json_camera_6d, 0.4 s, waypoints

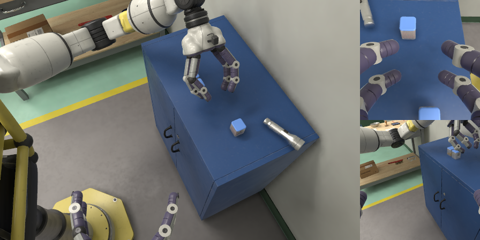R -134 214 675, -3 -75 66, 100 4 9, 202, tips 29 -117 235, 29 116 235, -29 116 235, -29 -116 235. L 133 -112 1006, 29 91 29, -91 36 -20, 70, tips 29 48 235, 29 -48 235, -29 -48 234, -29 48 234. Camera 951, 0 -47 -88
{"right": {"position": [-0.134, 0.214, 0.675], "rotation": [0.091, -0.661, -0.745, 0.995, 0.037, 0.089], "gripper": 0.202, "thumb": [0.029, -0.117, 0.235], "index": [0.029, 0.116, 0.235], "middle": [-0.029, 0.116, 0.235], "ring": [-0.029, -0.116, 0.235]}, "left": {"position": [0.133, -0.112, 1.006], "rotation": [0.292, 0.208, -0.934, -0.910, 0.361, -0.205], "gripper": 0.070, "thumb": [0.029, 0.048, 0.235], "index": [0.029, -0.048, 0.235], "middle": [-0.029, -0.048, 0.234], "ring": [-0.029, 0.048, 0.234]}}

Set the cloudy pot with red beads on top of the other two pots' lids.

{"right": {"position": [-0.134, 0.214, 0.675], "rotation": [0.091, -0.660, -0.745, 0.995, 0.038, 0.088], "gripper": 0.202, "thumb": [0.029, -0.117, 0.235], "index": [0.029, 0.116, 0.235], "middle": [-0.029, 0.116, 0.235], "ring": [-0.029, -0.116, 0.235]}, "left": {"position": [0.217, -0.015, 0.963], "rotation": [0.292, 0.213, -0.932, -0.904, 0.380, -0.196], "gripper": 0.070, "thumb": [0.029, 0.048, 0.235], "index": [0.029, -0.048, 0.235], "middle": [-0.029, -0.047, 0.235], "ring": [-0.029, 0.047, 0.235]}}
